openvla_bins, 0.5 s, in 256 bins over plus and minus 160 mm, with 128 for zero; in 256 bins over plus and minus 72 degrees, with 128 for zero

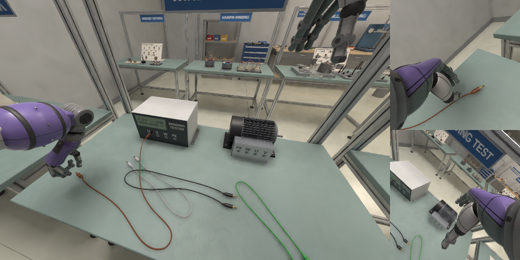R 217 -149 238, 0 78 63, 5 -63 78, 96, tips 15 -12 123, 21 106 124, 4 106 125, -13 107 122. L -475 149 505, -4 76 65, 51 -54 67, 23, tips 15 -28 124, 24 -66 126, 7 -66 125, -10 -40 66. Base. Camera 520, 0 -78 -63

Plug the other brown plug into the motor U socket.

128 128 128 128 128 128 255 128 128 128 128 128 128 128 128 128 128 128 128 125 135 130 128 126 126 61 128 128 128 128 128 128 128 128 128 128 128 128 128 128 128
